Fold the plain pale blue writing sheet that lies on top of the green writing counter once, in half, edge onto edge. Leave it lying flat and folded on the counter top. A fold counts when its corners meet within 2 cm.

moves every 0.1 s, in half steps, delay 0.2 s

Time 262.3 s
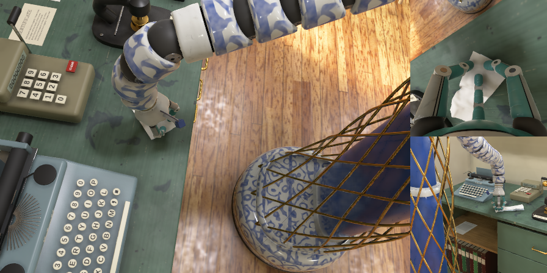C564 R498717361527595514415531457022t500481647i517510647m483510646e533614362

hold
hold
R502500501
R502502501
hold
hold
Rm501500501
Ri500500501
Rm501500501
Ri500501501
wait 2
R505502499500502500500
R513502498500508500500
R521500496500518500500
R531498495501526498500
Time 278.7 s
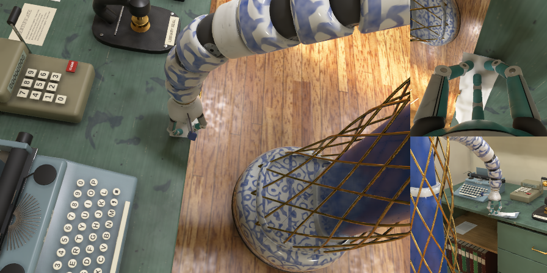C564 R513718359509599496405510530022t500481647i516510647m482508647e546595348

Rm502505499
Ri500502501m498498501
Rm496495502
Ri501504502m497495502
Ri501502501
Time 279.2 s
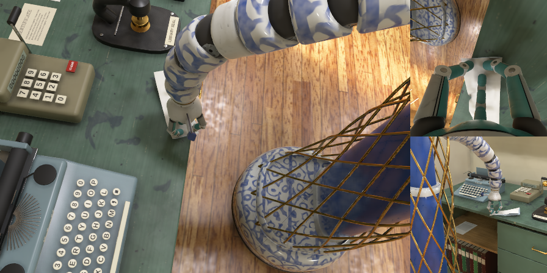C564 R513718358510599496405510530022t500481647i516508646m487515645e546595348

Rm496496501
Ri501501500m494493501
Rm492491501
Rm492492501
Rm493497501
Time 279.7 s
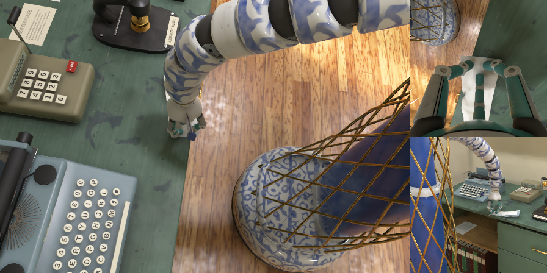C564 R513718359510599497405510530020t500481647i515509646m484508646e546595348

Rm496504502
Rm500512502
Rm501513502
Rm502513502
R499502497500500500500m503513501
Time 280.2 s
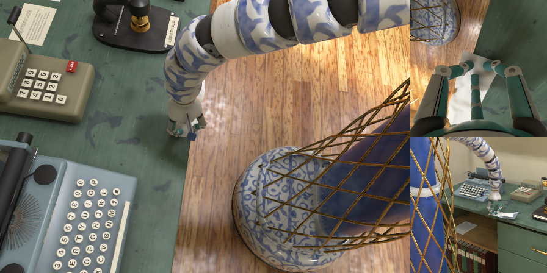C564 R513718359510599497405510530022t500481647i516510646m481506647e546595348

R499502497m503512500
Rm503509501
Rm500503501
Rm498495502
Rm496489501
